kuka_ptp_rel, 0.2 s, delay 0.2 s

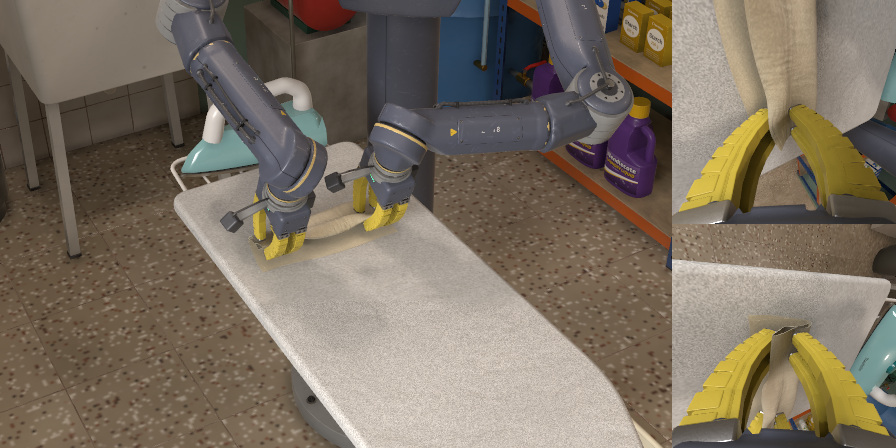R joints 86 8 -112 58 -115 115 -119, 639 -107 901, -33 -27 -91, -70 -57 42, 16. L joints 62 23 -70 90 126 -113 49, 532 38 901, -32 -27 -91, -70 -57 42, 15. Camera 2051 336 2015, -79 -19 -59, -22 98 -2

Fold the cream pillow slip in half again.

R: PTP_REL {A1 -0.49, A2 1.50, A3 2.77, A4 2.11, A5 -1.32, A6 -2.74, A7 2.65}
R: GRIP(30.0)
L: PTP_REL {A1 0.79, A2 0.03, A3 -0.82, A4 0.85, A5 -2.24, A6 -0.39, A7 1.15}
L: GRIP(30.2)
